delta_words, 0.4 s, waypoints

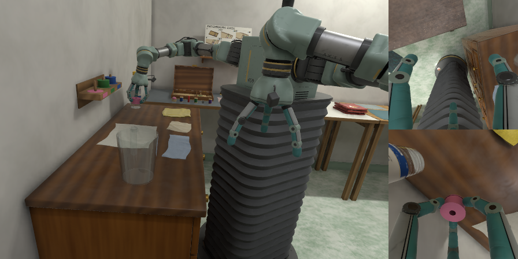R -291 325 1274, -20 98 5, 28 11 -95, 41, tips 0 -28 146, 25 15 146, -25 14 146. L 182 209 529, 1 100 0, -97 1 -23, 142, tips 0 82 147, 71 -41 147, -71 -41 147. Base. Camera 565, 3 35 94, 100 -7 0

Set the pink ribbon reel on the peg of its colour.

R right 23 up 81 near 106 ccw 8 close 15t500515494i481489491m519489491 L right 0 tipaway 0 B500500500
